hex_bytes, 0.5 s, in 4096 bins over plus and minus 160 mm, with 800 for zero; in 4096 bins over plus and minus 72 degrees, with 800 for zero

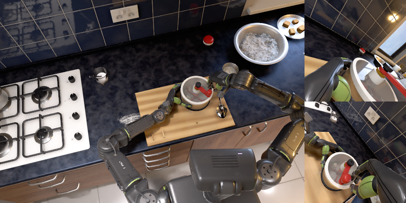R 252 1085 609, 0 100 1, -62 -1 78, 5, tips 14 37 124, 24 58 126, 6 56 125, -10 40 66, -22 39 59. L 135 1196 642, 94 26 23, 24 0 -97, 96, tips 15 24 116, 21 -113 121, 4 -111 123, -12 -112 118, -27 -103 103. Base. Camera 1263, -4 89 45, 100 4 0

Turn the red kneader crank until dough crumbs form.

C8E91E814800800800F388008008008008008008008008008008008008008008007FD7FD7FC800800800000800800800800800800800800800800800800800800800800800800
